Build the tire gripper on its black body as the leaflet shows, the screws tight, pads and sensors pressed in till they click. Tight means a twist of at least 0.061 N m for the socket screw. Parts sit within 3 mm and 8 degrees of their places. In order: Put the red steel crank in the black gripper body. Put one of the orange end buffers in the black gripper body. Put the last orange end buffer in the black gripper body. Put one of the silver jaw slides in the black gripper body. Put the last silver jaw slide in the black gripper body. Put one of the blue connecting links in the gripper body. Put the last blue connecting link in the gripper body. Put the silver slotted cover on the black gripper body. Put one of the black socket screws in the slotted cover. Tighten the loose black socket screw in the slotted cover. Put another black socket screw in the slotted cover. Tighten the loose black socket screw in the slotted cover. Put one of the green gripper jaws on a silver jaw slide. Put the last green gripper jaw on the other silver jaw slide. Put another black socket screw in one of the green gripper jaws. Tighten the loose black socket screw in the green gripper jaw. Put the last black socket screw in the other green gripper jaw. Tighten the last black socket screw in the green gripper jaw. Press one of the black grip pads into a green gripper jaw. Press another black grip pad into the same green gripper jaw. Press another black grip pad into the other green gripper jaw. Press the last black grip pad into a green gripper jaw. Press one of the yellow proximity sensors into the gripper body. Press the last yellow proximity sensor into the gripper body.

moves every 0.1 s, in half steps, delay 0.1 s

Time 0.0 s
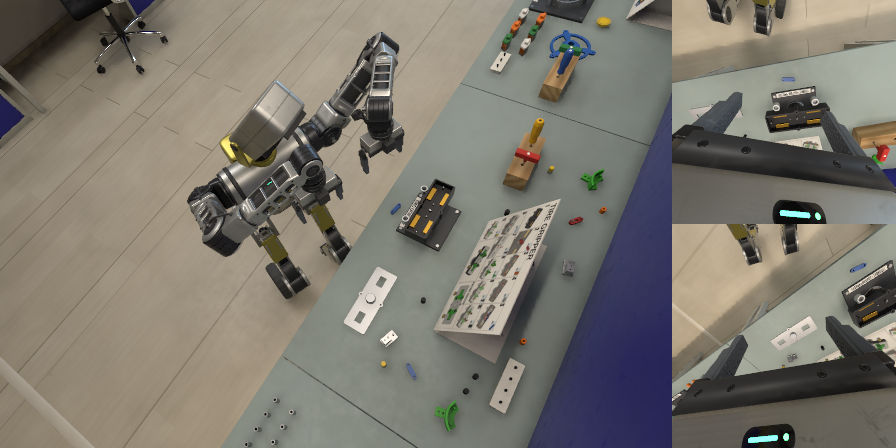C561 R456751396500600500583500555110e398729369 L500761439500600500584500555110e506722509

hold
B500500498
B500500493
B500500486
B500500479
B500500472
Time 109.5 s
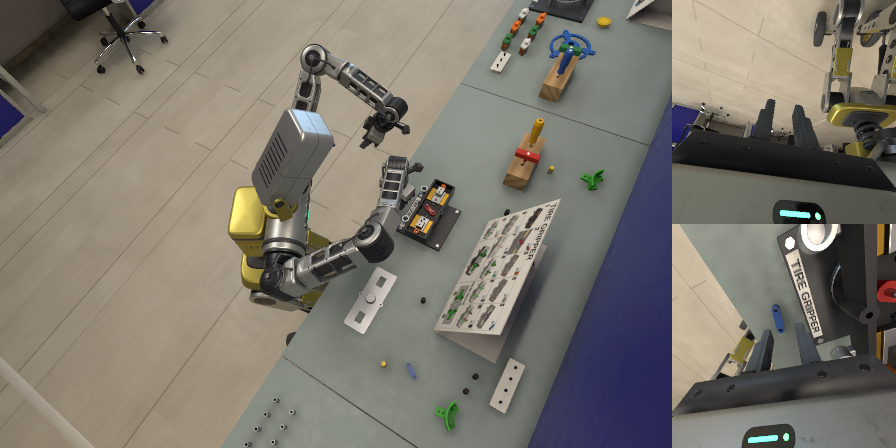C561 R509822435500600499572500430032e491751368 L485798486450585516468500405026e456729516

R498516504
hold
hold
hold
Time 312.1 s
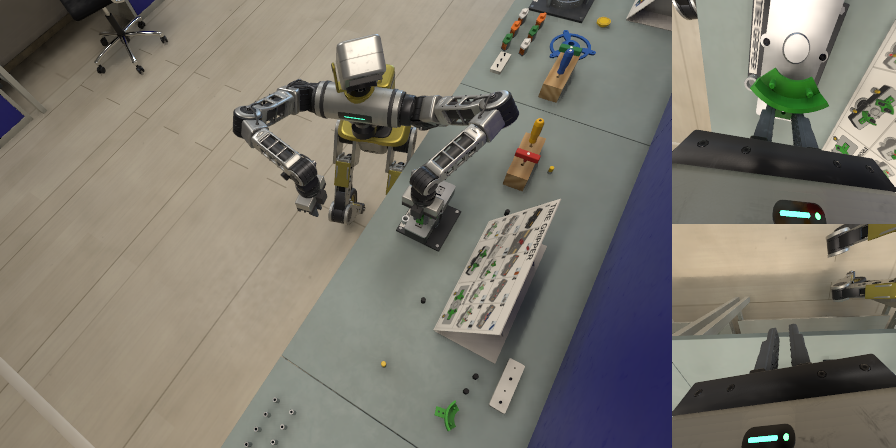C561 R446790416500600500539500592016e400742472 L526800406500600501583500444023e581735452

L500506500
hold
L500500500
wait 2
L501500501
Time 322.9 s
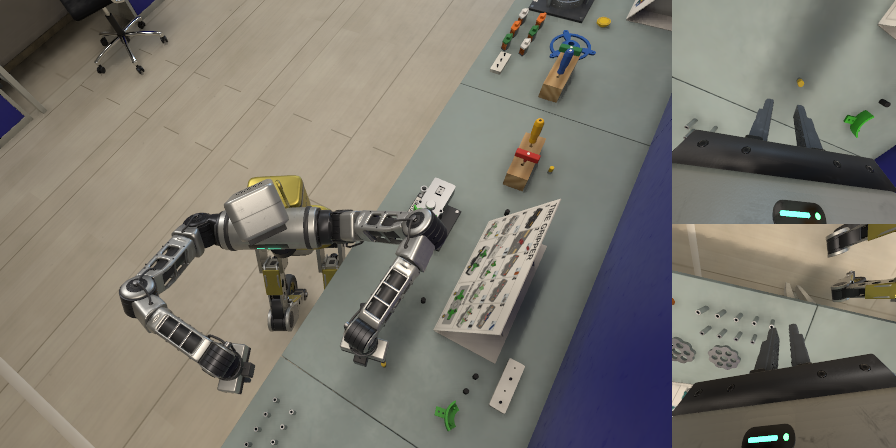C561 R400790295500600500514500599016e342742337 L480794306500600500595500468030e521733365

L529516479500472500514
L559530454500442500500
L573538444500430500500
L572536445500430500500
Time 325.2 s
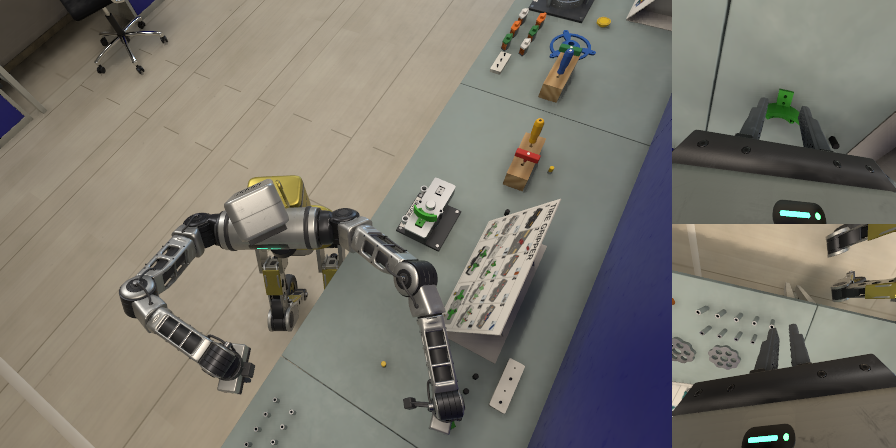C561 R400790295500600500514500599016e342742337 L526820272500600500535500594044e514751341

L501546501499500501500
L501542501
L501530501
L500518500
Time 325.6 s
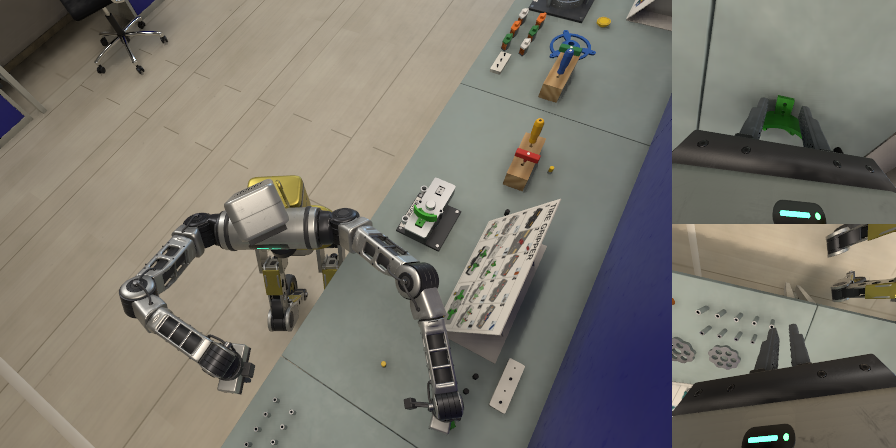C561 R400790295500600500514500599016e342742337 L526829272500600500535500594044e515754340

L500508500
hold
hold
L500500500500500500460
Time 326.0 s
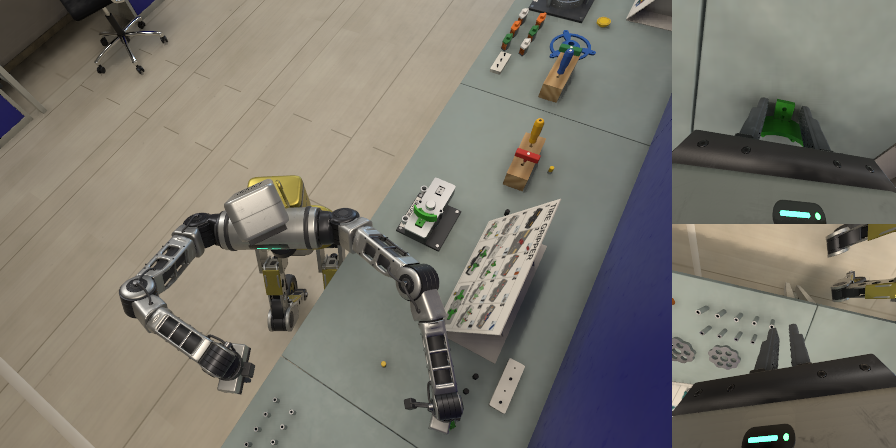C561 R400790295500600500514500599016e342742337 L526831272500600500535501594044e515755340

L500500500500500500460
L500500500500500500471
hold
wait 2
L500484500
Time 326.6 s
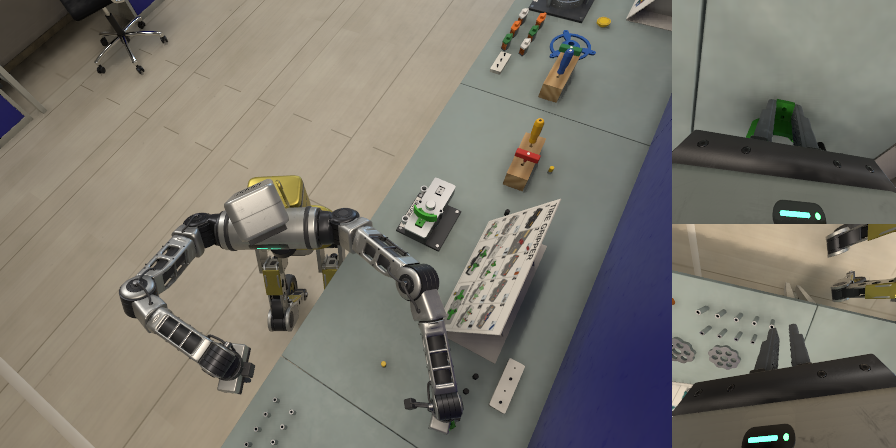C561 R400790295500600500514500599016e342742337 L526831272500600500535501594023e515755340

L500464503
L503436519500498500500
L507418534500494500500
L511408547500490500500
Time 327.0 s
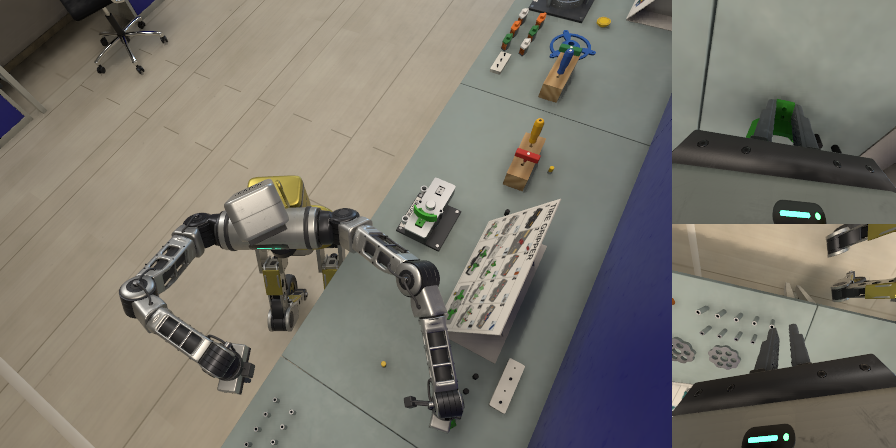C561 R400790295500600500514500599016e342742337 L526821275500600499534501594023e517748346

L512408551501490499500
L513410556503490500500
L513412559503490500500
L513418564500490500500
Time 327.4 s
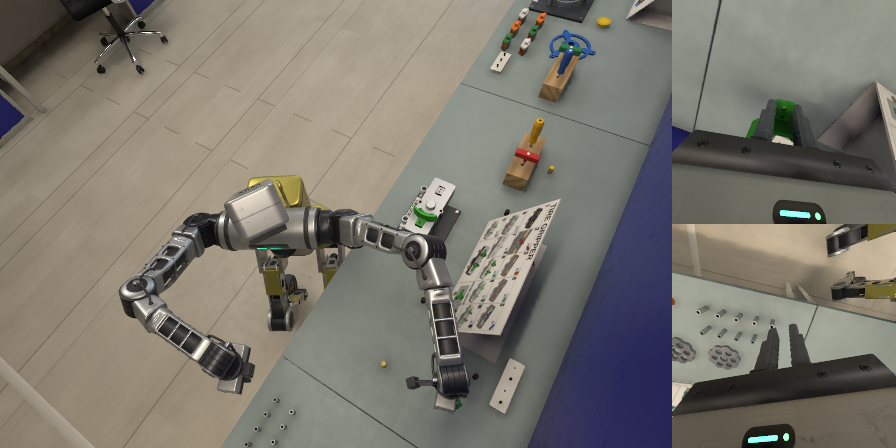C561 R400790295500600500514500599016e342742337 L529802286500600499527501596023e522738359

L514422569500490500500
L516432577501490501500
L519444586503490500500
L521460594501490499500
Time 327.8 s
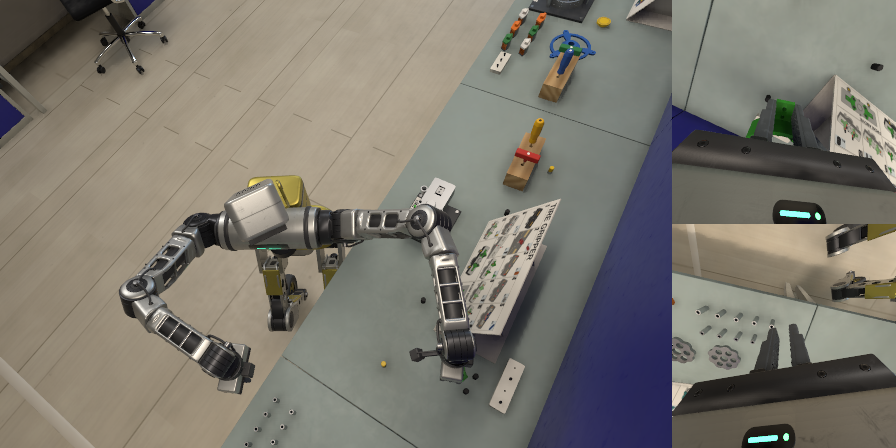C561 R400790295500600500514500599016e342742337 L532786301500600499520501598023e527734376

L523474601501490499500
L522488604503490500500
L521496603503490500500
L519500594501492501500
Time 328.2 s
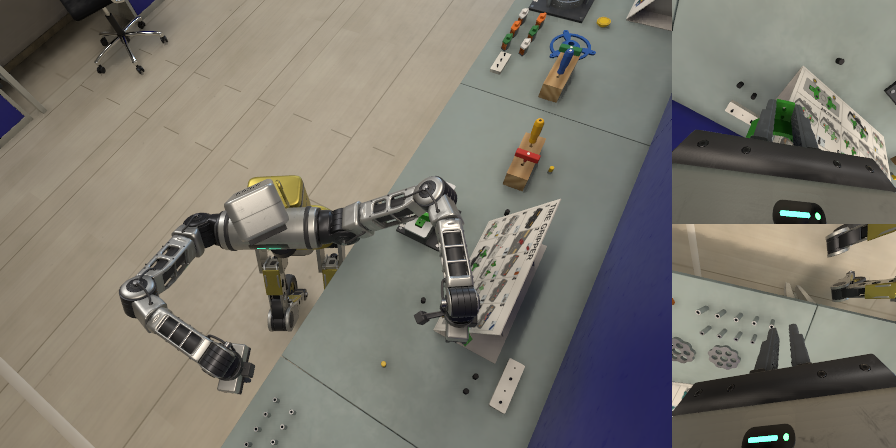C561 R400790295500600500514500599016e342742337 L536781322500600499513501599023e533739396

L515502581501492501500
L514502560503494500500
L510500540
L505500520503498500500
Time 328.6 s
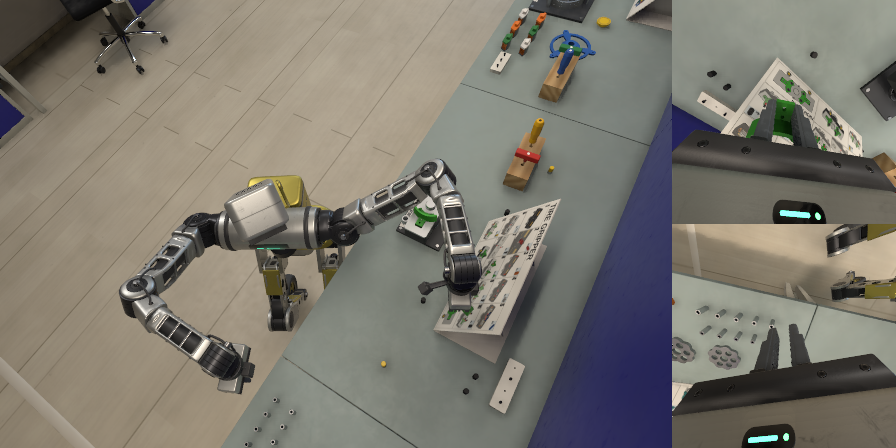C561 R400790295500600500514500599016e342742337 L540782337500600499508501600023e533742409

hold
hold
hold
hold
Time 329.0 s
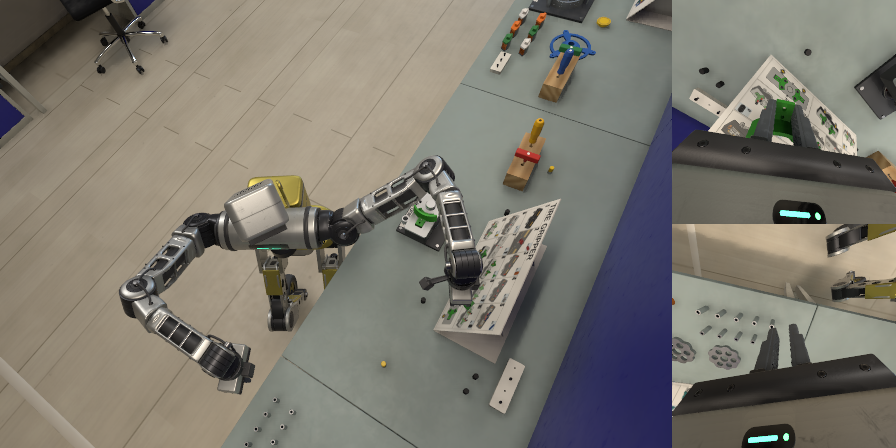C561 R400790295500600500514500599016e342742337 L540782339500600500508500600023e533742409

hold
L500498500
hold
L501498501
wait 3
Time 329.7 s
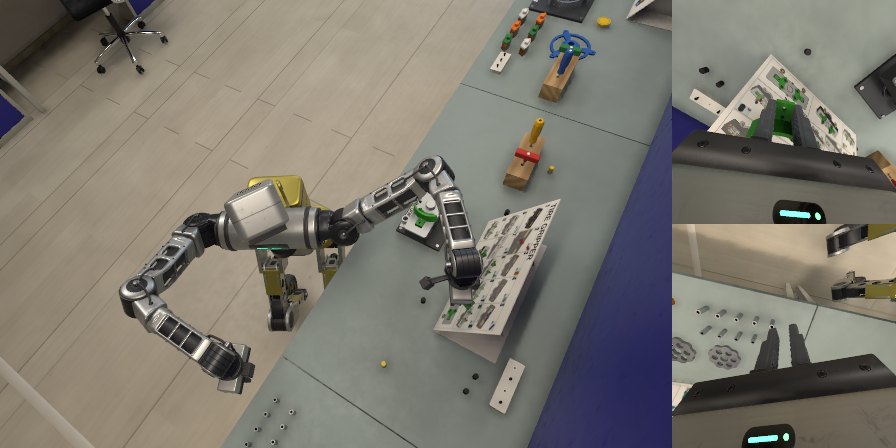C561 R400790295500600500514500599016e342742337 L540781339500600500508500600023e533742409

B500500503
B500500514
B500500529
R503500500 L501500501 B500500543
L500500503 B500500555
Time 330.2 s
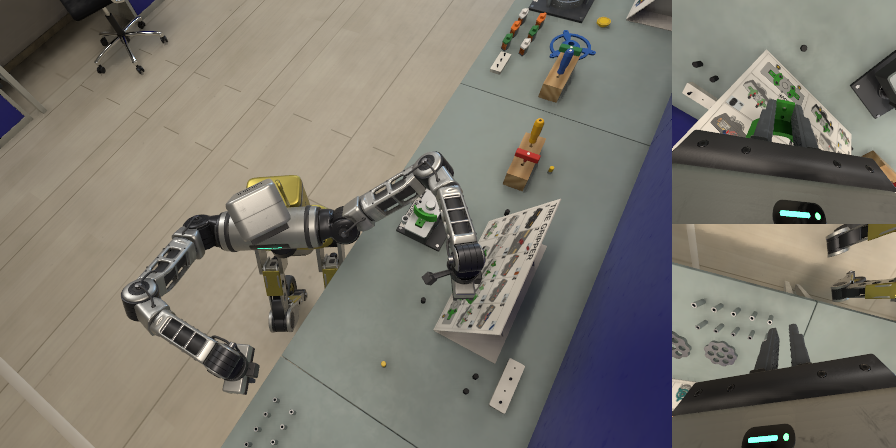C561 R407790294500600500509500600016e348742332 L544781346500600500502500600023e533742418

L500500503 B500500564
R501500501 B500500571
L501500501 B500500573
B500500573
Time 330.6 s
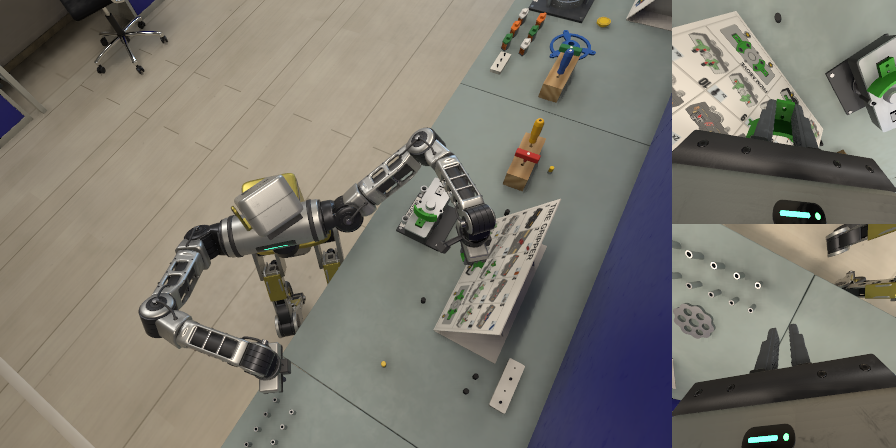C561 R430790295500600500489500599016e365742320 L554781373500600500482500598023e529742443

B500500569
B500500562
B500500552
R499500499 B500500540
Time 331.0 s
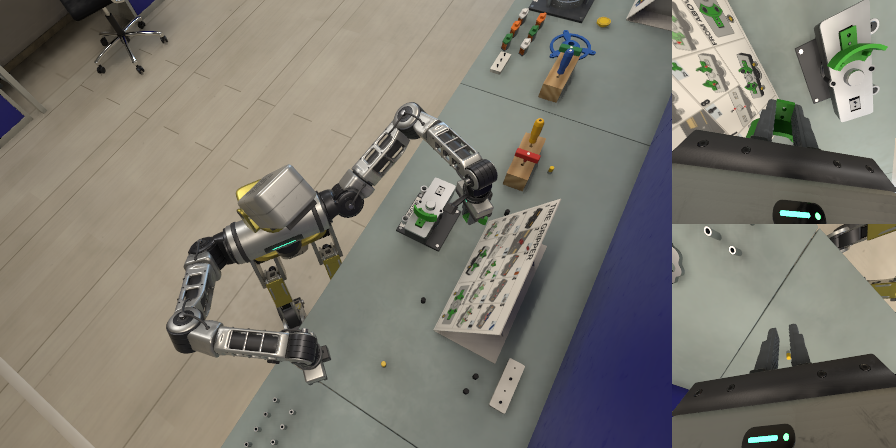C561 R452790301500600500470500595016e383742312 L558781401500600500463500593023e520742463

L499500499 B500500525
L500500497 B500500510
R497500497 L499500496
hold
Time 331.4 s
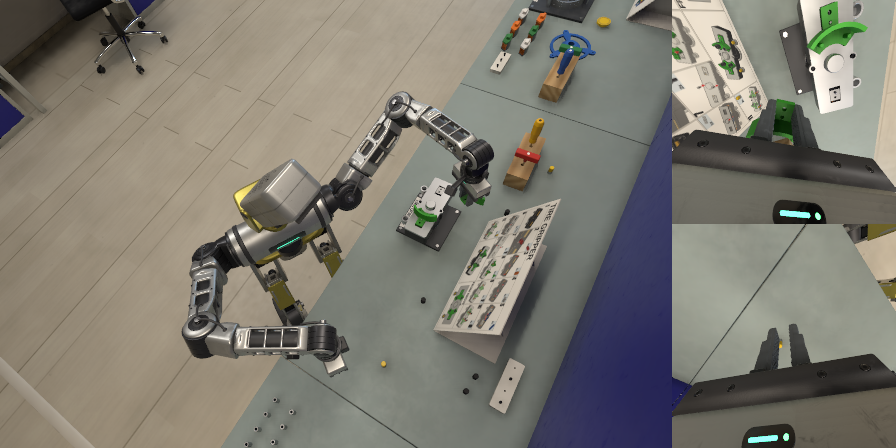C561 R459790303500600500464500593016e387742311 L559781410500600500458500591023e518742468

hold
hold
L495504507500472500500
L494506514500444500500
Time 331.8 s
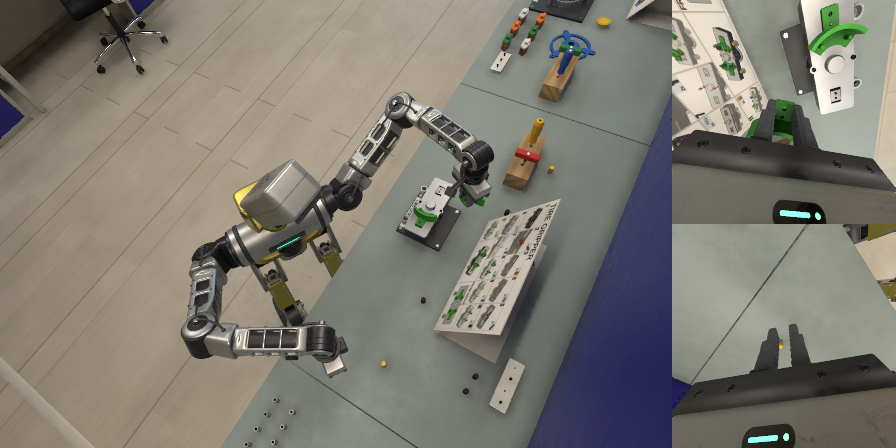C561 R459790303500600500464500593016e387742311 L558782410500600500456500590023e517742468

L492506518500434500500
L491508517500434500500
L491508517500434500500
L491508517500432500500
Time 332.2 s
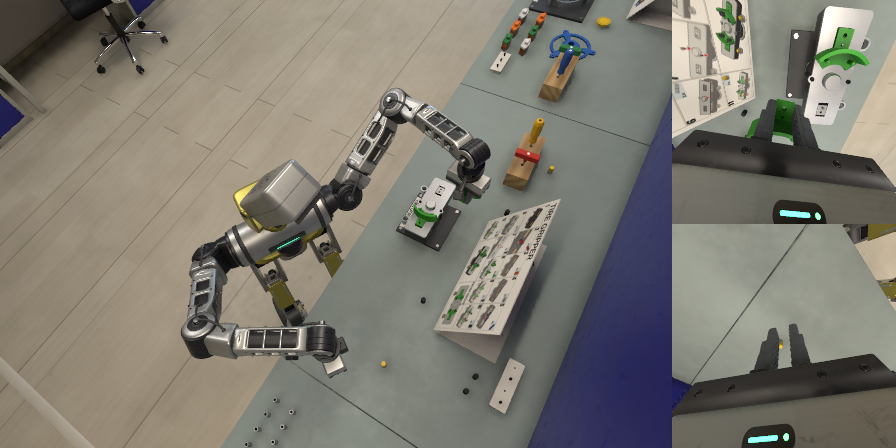C561 R459790303500600500464500593016e387742311 L557783414500600500419500559023e512738470

L492508518500432500500
L492508515500434500500e477486508
L492506515500434500500e484500512
L491506517500432500500e492514518
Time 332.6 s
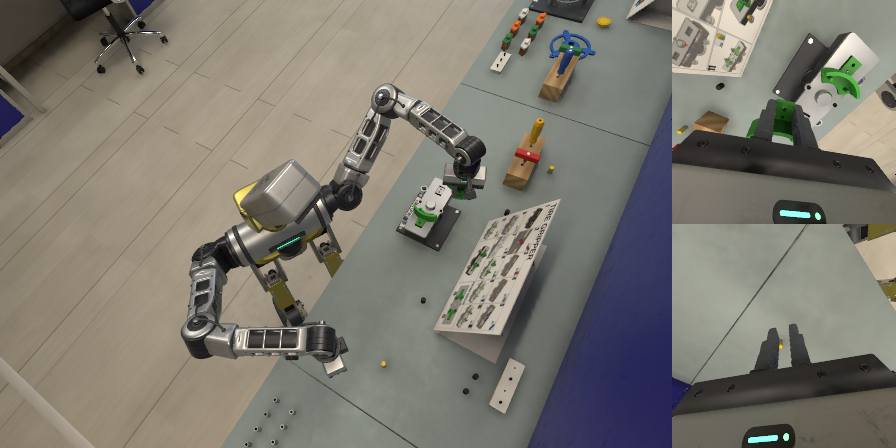C561 R459790303500600500464500593016e387742311 L555785417500600500401500513023e507735472

L492508518500432500500e489512518
L492508518500434500500e491512517
L491508517500434500500e488506514
L491508517500434500500e491510514
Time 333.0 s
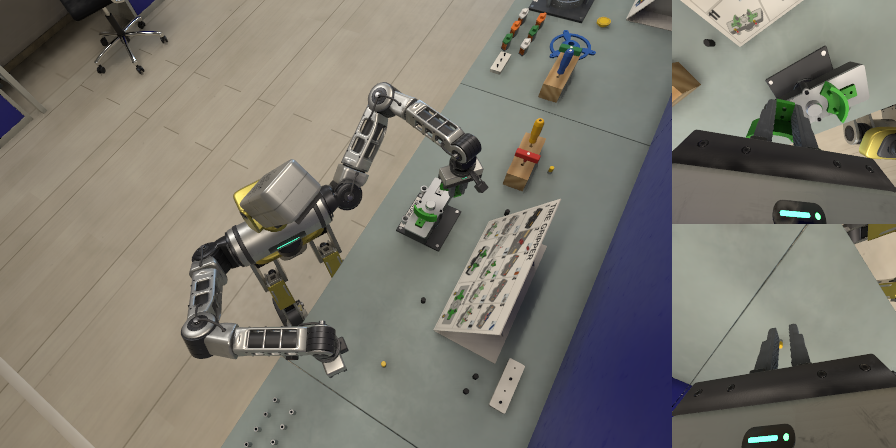C561 R459790303500600500464500593016e387742311 L553787421500600499407500464023e505738476

L492508518500432500500e490508512
L492510515500432500500e491512514
L492510515500432500500e490508512
L491510517501434501500e491512514
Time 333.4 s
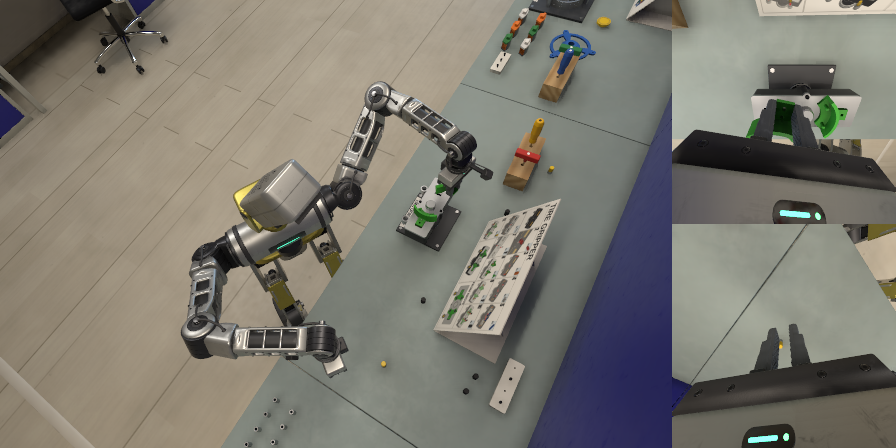C561 R459790303500600500464500593016e387742311 L551789424500600499436500423023e503740479

L491508517501434501500e495518515
L492510515500434500500e492518515
L494510517500432500500e491514514
L491510517500432500500e490512512
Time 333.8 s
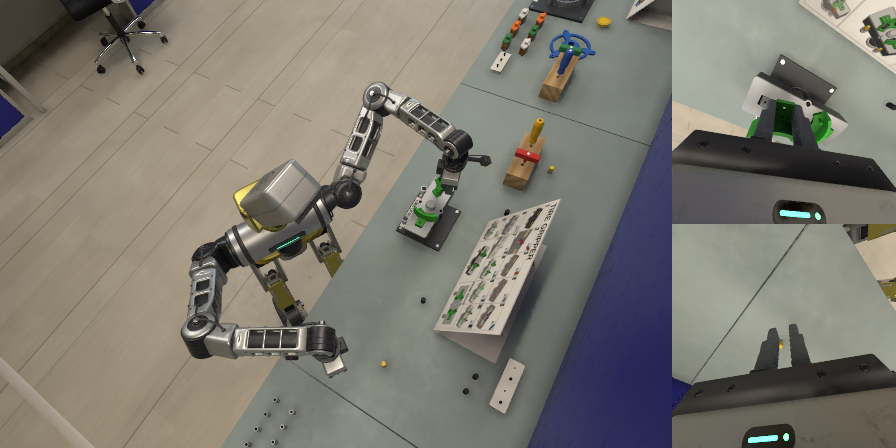C561 R459790303500600500464500593016e387742311 L550791428500600500480500402023e501743482

L492510515500432500500e490514512
L492510515500432500500e491514511
L492512515501434501500e487504509
L492512515501434501500e490508509
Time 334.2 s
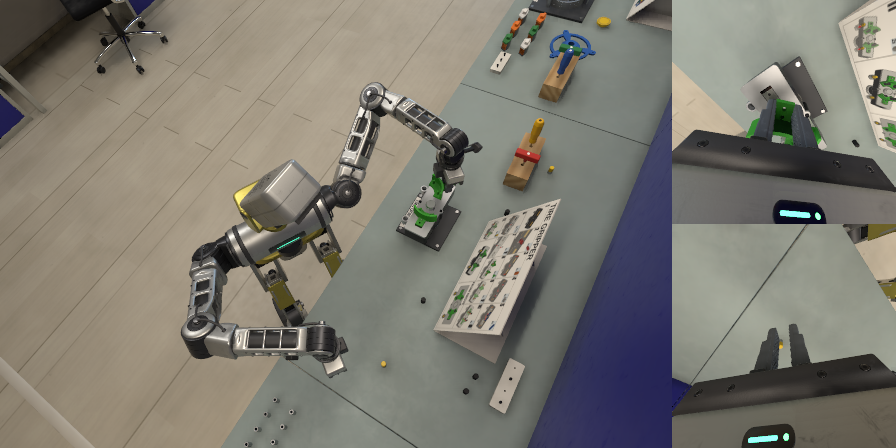C561 R459790303500600500464500593016e387742311 L548793431500600500530500405023e499745484

L494512514500432500500e490510509
L494514511500434500500e492518512
L494514511500440500500e493512510
L495514510500450500500e494514508
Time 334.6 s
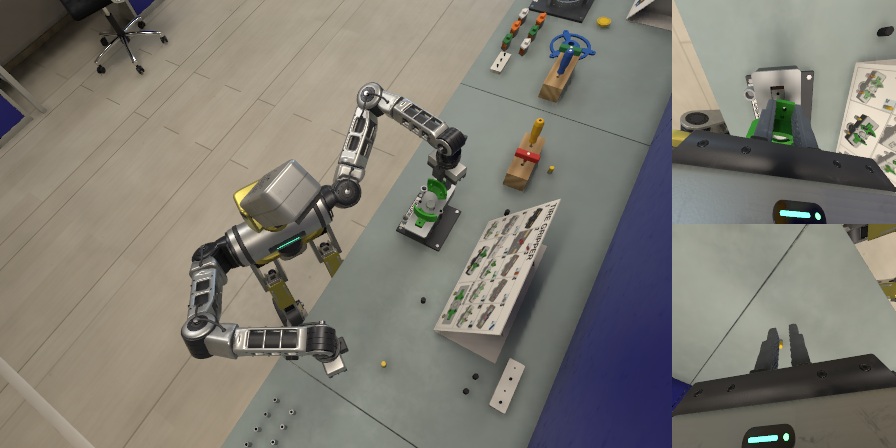C561 R459790303500600500464500593016e387742311 L546796434500600500571500430023e497748486

L497518508500468500500e498522510
L495522507e500522508
L497516503
L499506501500500500500
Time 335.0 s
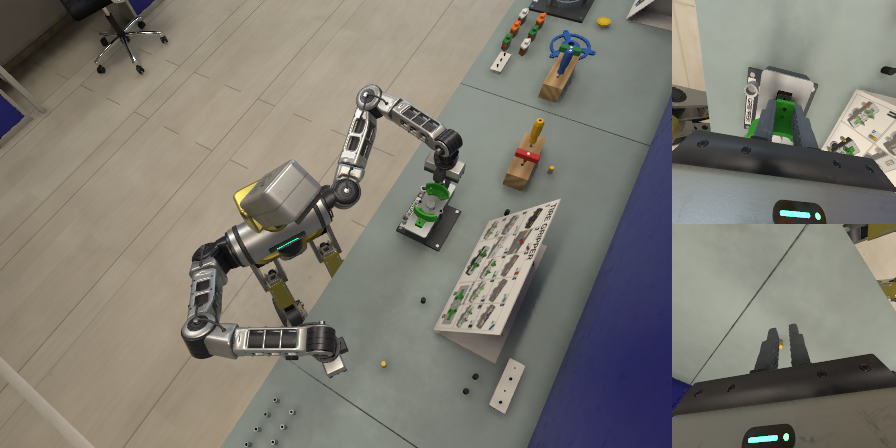C561 R459790303500600500464500593016e387742311 L546800436500600500583500445023e496752488

hold
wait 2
L500500500
L499502501500498500500
L500506503
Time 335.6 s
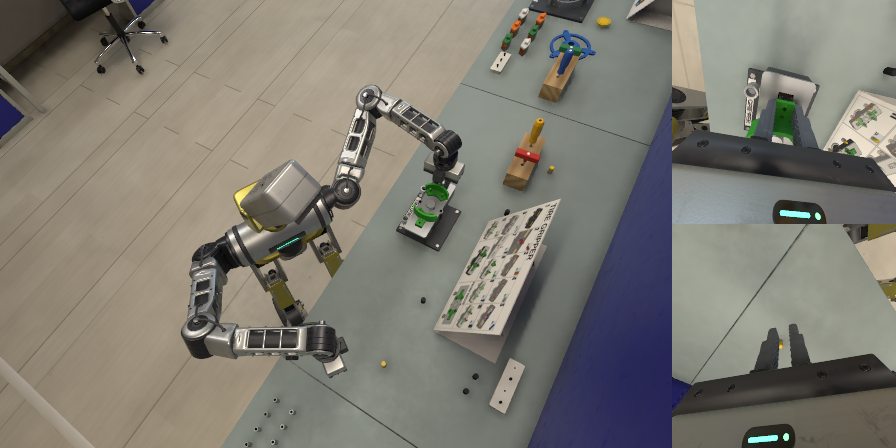C561 R459790303500600500464500593016e387742311 L545801436500600500584500445023e496752488

L500506500
L500506500
L500508500
L500508500
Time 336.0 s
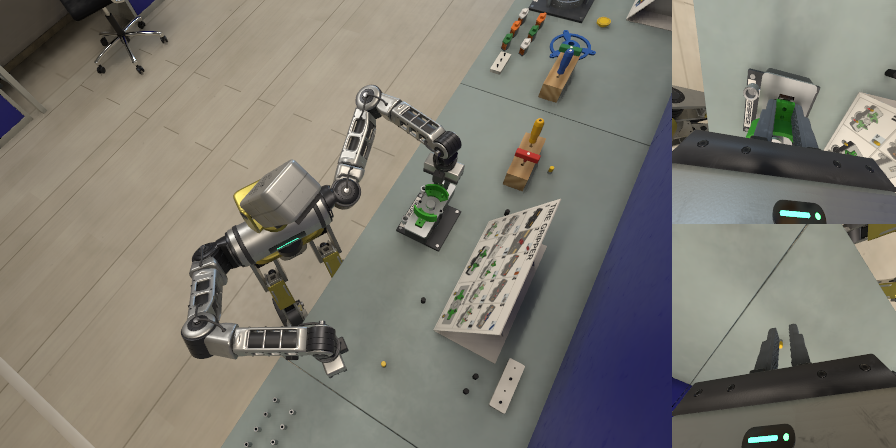C561 R459790303500600500464500593016e387742311 L545802436500600500584500446023e496752488

L500506500
L500506500
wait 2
L500498500
L500492500
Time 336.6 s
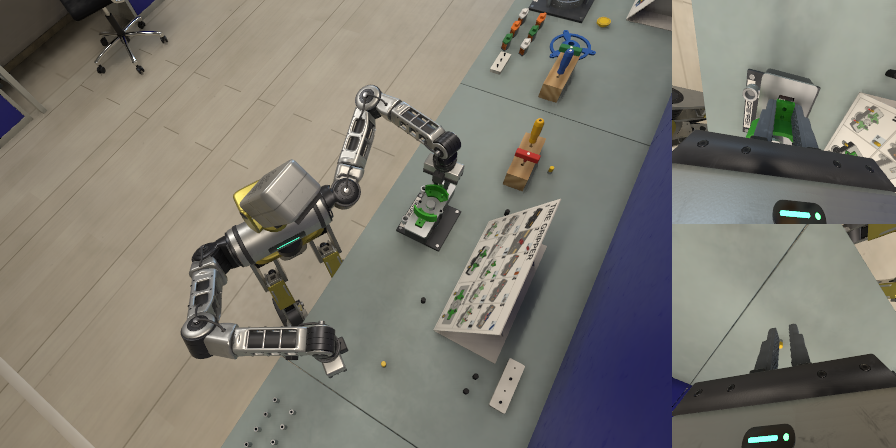C561 R459790303500600500464500593016e387742311 L545802436500600500584500446023e496752488

L499490499
hold
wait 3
L501500501500502500500
L503502500
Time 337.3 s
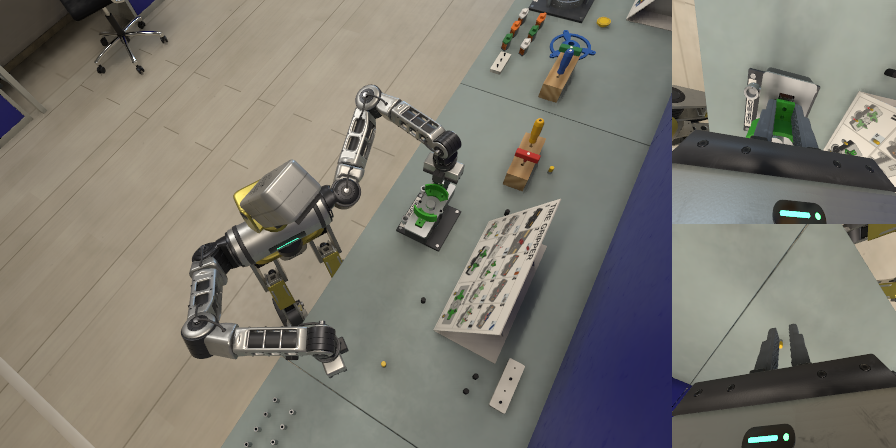C561 R459790303500600500464500593016e387742311 L545801436500600500584500445023e496752488

L503502500500502500500
L500504500
L500504500
L500506500
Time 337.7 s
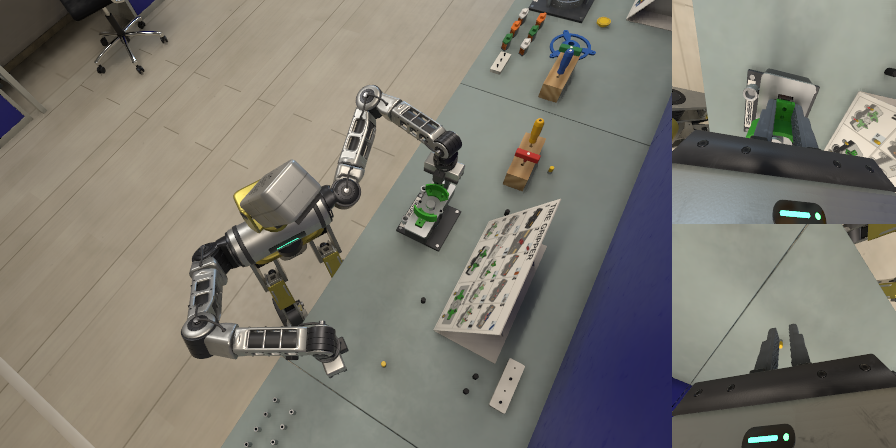C561 R459790303500600500464500593016e387742311 L546802436500600500583500444023e496752488

L500508500
L500508500
hold
hold
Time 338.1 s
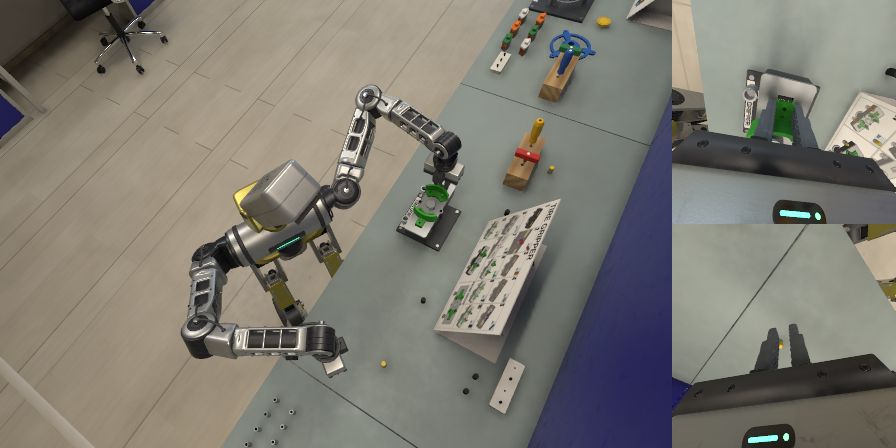C561 R458790303500600500464500593016e387742311 L546802436500600500583500444023e496752488

L500506500
L500504500
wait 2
L499504501
hold
L497504500
hold
L499504499
hold
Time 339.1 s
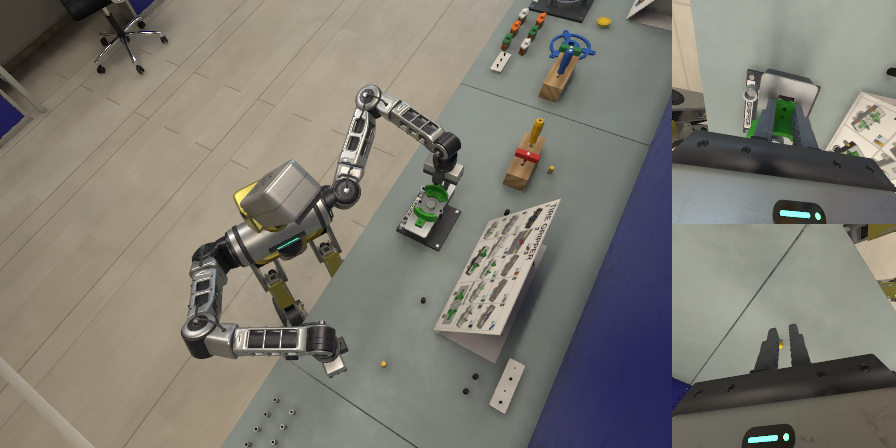C561 R459790303500600500464500593016e387742311 L545803436500600500583500444023e496752488

L503500500
hold
hold
L499500501
hold
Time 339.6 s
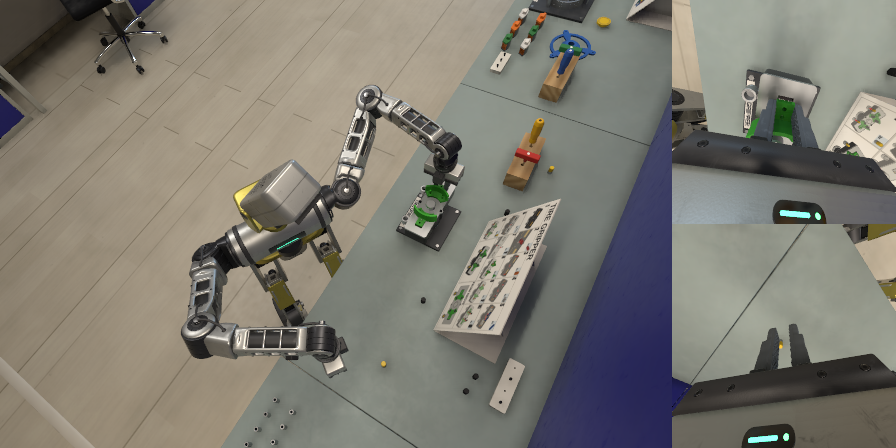C561 R459790303500600500464500593016e387742311 L546803436500600500583500444023e496752488

hold
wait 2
L501502501
hold
hold
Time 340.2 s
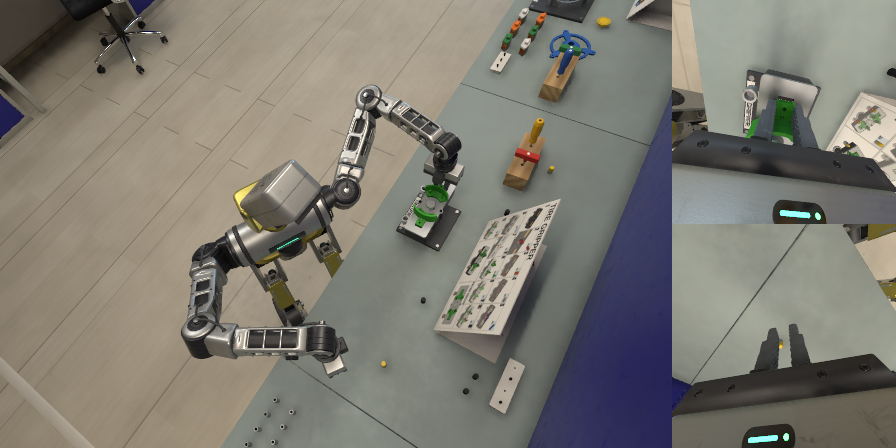C561 R459790303500600500464500593016e387742311 L546803436500600500583500444023e496752488

hold
L500506500
L501510501
L501508501
hold
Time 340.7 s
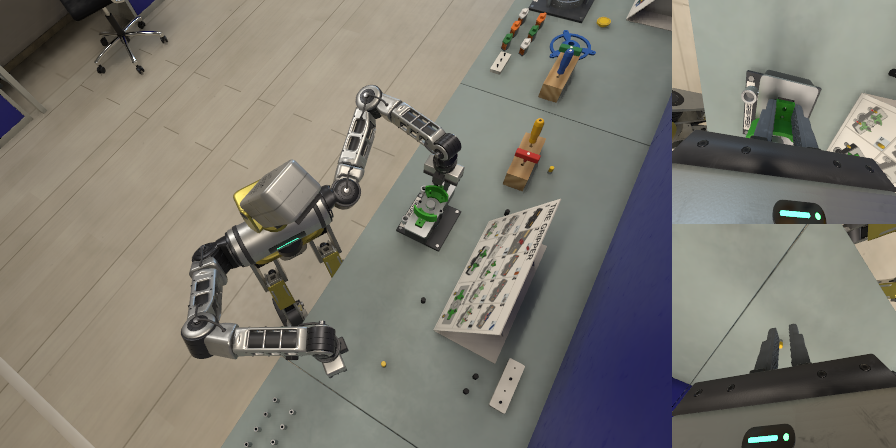C561 R459790303500600500464500593016e387742311 L546805436500600500583500444023e496752488

hold
L500502500500500500514
L500502500500500500507
hold
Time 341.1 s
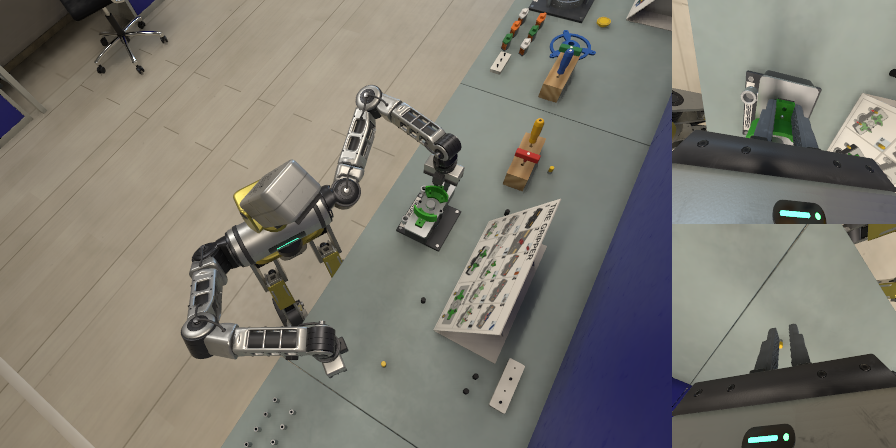C561 R459790303500600500464500593016e387742311 L546805436500600500583500444030e496752488

hold
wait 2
L500478500
L500456500e501496499
L500446500e503494497
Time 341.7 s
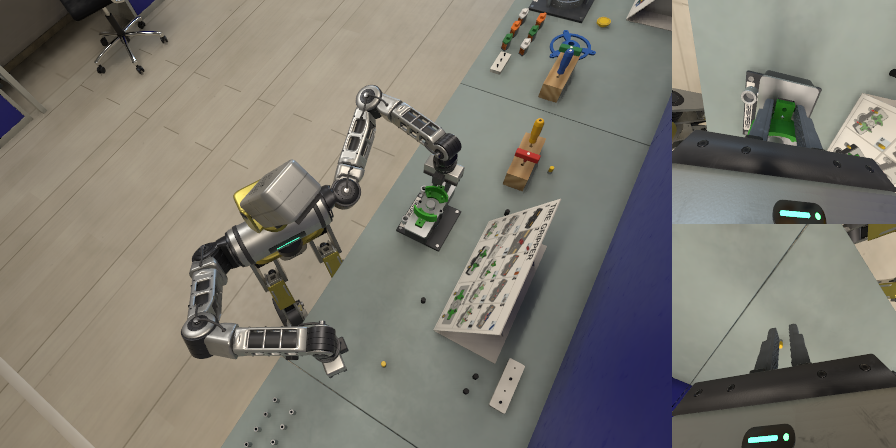C561 R459790303500600500464500593016e387742311 L546802436500600500583500444030e496751488

L501448499
L500446500
L499446499
L499458499
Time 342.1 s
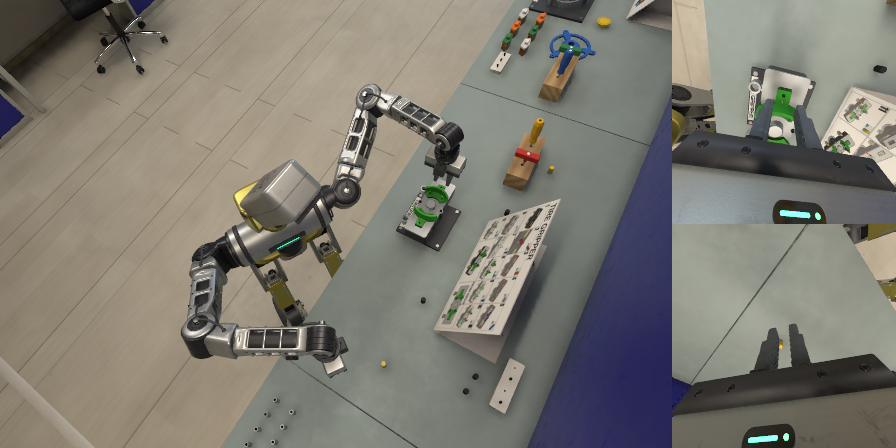C561 R459790303500600500464500593016e387742311 L546790436500600500583500444030e496749487

L500472500
L500486500
hold
hold
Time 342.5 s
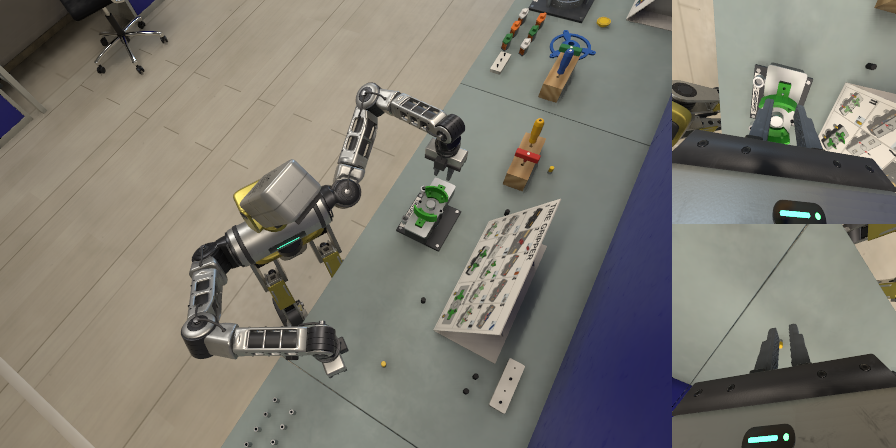C561 R459790303500600500464500593016e387742311 L546785436500600500583500444030e497747486

hold
hold
hold
L501502499
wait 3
B500500497
B500500489
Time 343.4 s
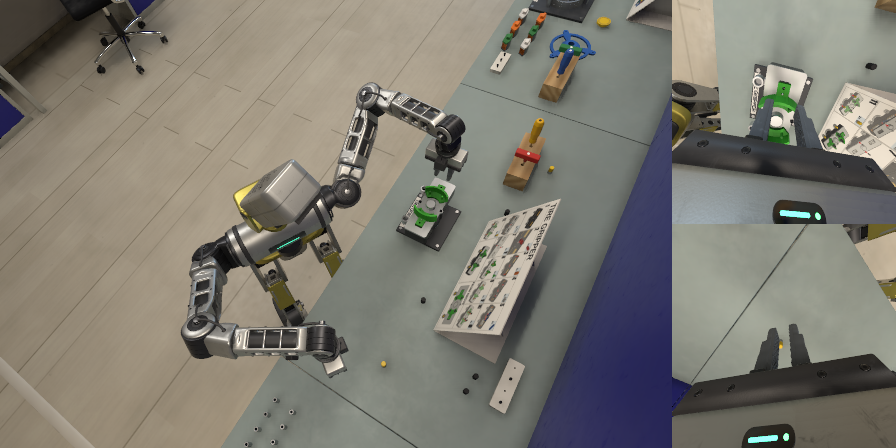C561 R458790303500600500464500593016e387742311 L546785436500600500583500444030e497747486

B500500478
R499500499 B500500467
B500500456
B500500446
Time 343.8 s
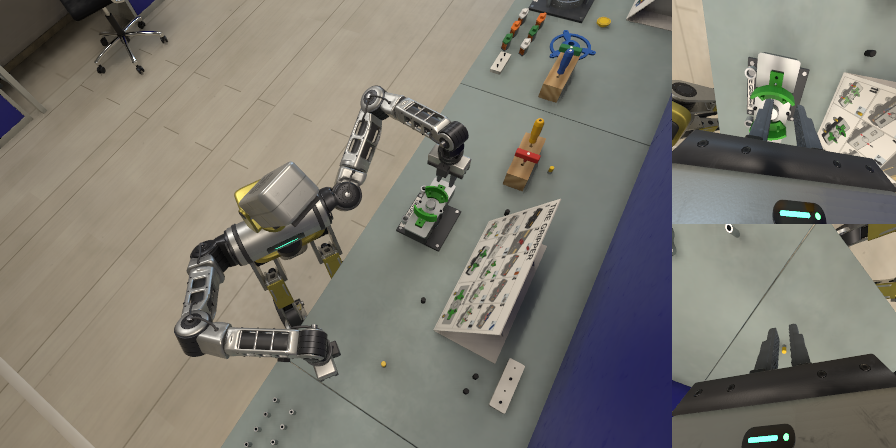C561 R450790300500600500471500596016e378742314 L547785426500600500579500438030e504747478

R497500500 L500500497 B500500438
B500500431
B500500426
B500500423
